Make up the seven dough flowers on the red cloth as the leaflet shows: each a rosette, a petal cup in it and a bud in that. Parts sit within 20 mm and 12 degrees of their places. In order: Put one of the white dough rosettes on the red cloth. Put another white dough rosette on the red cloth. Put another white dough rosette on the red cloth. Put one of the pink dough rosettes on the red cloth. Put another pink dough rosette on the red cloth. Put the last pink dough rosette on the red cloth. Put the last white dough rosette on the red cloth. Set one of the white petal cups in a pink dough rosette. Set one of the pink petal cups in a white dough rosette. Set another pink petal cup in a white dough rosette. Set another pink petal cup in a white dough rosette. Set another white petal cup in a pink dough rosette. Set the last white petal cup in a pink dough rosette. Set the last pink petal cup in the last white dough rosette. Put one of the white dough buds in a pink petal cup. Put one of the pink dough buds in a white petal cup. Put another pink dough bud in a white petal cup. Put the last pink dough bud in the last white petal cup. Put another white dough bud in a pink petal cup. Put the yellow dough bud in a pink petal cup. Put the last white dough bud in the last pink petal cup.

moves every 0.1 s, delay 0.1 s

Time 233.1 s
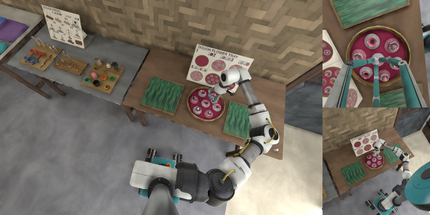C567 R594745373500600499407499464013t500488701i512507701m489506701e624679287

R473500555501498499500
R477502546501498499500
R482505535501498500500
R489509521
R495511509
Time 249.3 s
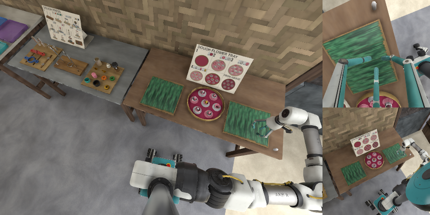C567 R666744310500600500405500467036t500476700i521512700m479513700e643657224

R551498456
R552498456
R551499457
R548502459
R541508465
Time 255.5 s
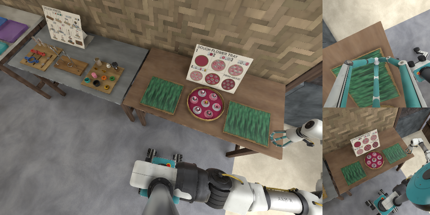C567 R685745297500600500404500474013t500488700i512507701m489506701e642652219

R448498546500504501500
R447498546500504501500
R447498545500504500500e502518530
R447498545500503500500e500518533
R448498546501503500500
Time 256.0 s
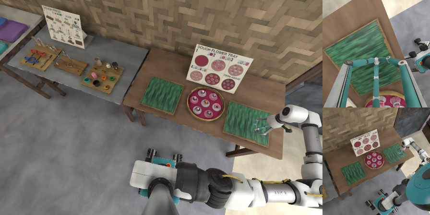C567 R663744316500600500402500479013t500488700i512507701m489506701e643660228

R447499546500503500500
R448499545500504500500
R447498545500504500500
R448498545500504500500
R447498546501504500500
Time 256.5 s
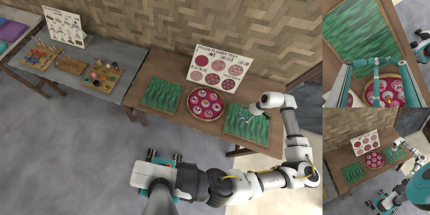C567 R641744336500600500401500484013t500488700i512507701m489506701e642668245

R447499546
R448499545500503500500
R450499543500504500500
R453499540500504500500
R460502534501504499500e483506537
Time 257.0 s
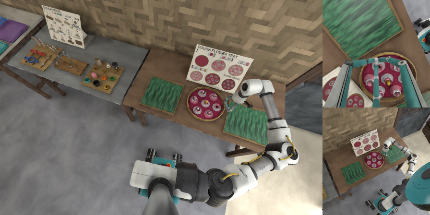C567 R619745355499600500401499490013t500488700i512507701m489506701e635675266

R469505526501503499500
R481509515
R490511506
R497509501
R499504499
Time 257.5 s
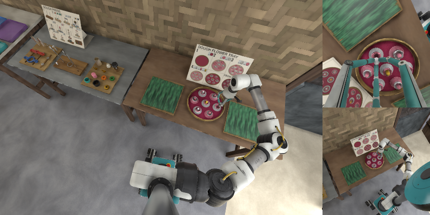C567 R610748364500600500400500493013t500489700i512507701m489506701e630678277

hold
hold
R499506499500501500500
R499515500
R499522500
R499523500
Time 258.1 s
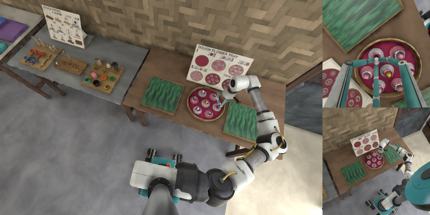C567 R610751364500600500400500494013t500489700i512507701m489506701e630679277

R499519499500500500500
R499513499
R499506499
hold
Rt500506499
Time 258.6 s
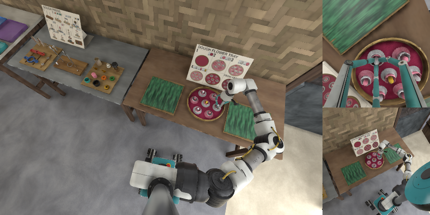C567 R610759364500600500400500494012t500488700i512507701m489506701e629682277

Ri496496498m505495498
hold
Rt500507498m505496498
Rt500504499i498498499m503498499
Rt500499500i499500500m500499500
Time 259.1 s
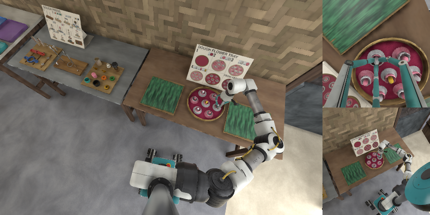C567 R610759364500600500400500494013t500488701i512507701m489506701e629682277

Ri501500500m499500500
Rt500498500i501501500m498500500
R499495499t500498500i502501500m498501500
R499488499t500497500i503501500m497501500
R498475499t500491499i506503499m493504499
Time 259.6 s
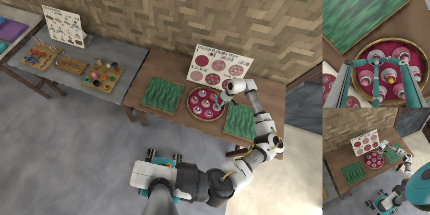C567 R610758364500600500400500494016t500486701i514508701m487507701e629682277

R498463499t500488499i509505499m490506499
R496451499t500486499i512507499m488508499
R494442498t500486500i514508500m487508500
R490436497t500485500i515509500m486508500
R485434494499500500500t500484500i515509500m485509500
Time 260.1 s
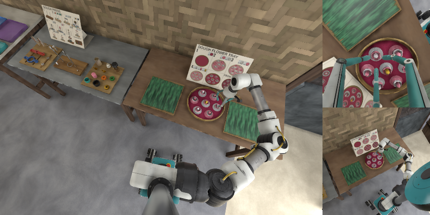C567 R609743364500600501400500494049t500469700i527516700m474515700e630676277

R476440491t500483500i515509500m484509500
R463451488t500483500i515509500m484509500
R454467485t500483500i516509500m485509500e498485508
R449482484t500483500i516509500m485509500e498488507
R453492485t500483499i516509499m485509499
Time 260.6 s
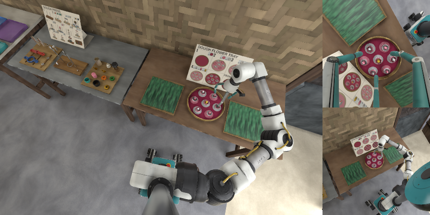C567 R598720361500600500400500494104t500442700i551530700m450529700e630669280

R462497487t500483499i515509499m485509499
R475499491t500483500i515509500m485509500
Rt500483500i515509500m485509500
Rt500484500i512507500m486508500
hold
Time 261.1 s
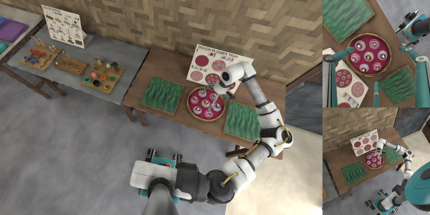C567 R584718356500600500400500494162t500414700i577544700m425544700e629667283

hold
hold
hold
hold
hold
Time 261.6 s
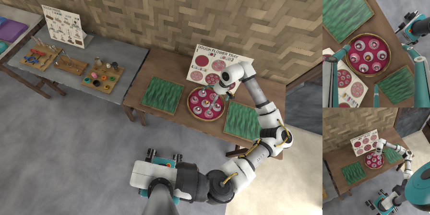C567 R584718356500600500400500494175t500403699i583548699m416549699e629667283

hold
hold
hold
hold
hold
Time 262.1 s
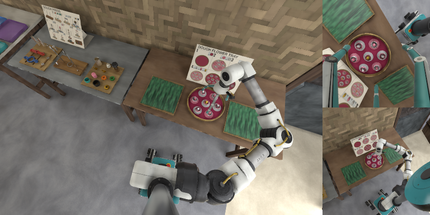C567 R584718356500600500400500494175t500403699i583548699m416549699e629667283

done
